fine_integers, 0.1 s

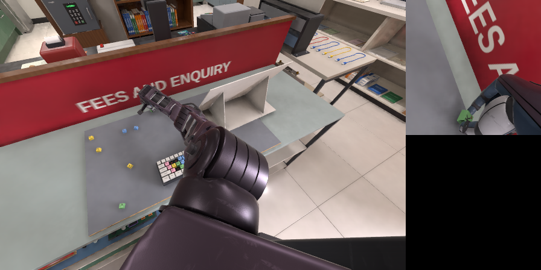R 524 -556 34, -10 -24 -97, 92 -38 0, 4, tips 12 27 105, 13 51 105, 6 37 58, -8 34 52, -17 33 46. Base. Head -72 54. Camera 73 -73 624, 18 -55 -81, -95 -30 0
52445,-55621,3434,24754,16582,-3299,432,1246,2692,10499,1300,5058,10544,558,3710,5765,-803,3426,5162,-1740,3315,4647,0,0,0,-12642,9484

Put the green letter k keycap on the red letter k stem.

52481,-55307,5241,24764,16579,-3296,0,1342,3646,10258,1397,4153,10258,557,3711,5494,-805,3430,5002,-1751,3315,4476,-9,-3,0,-12636,9486
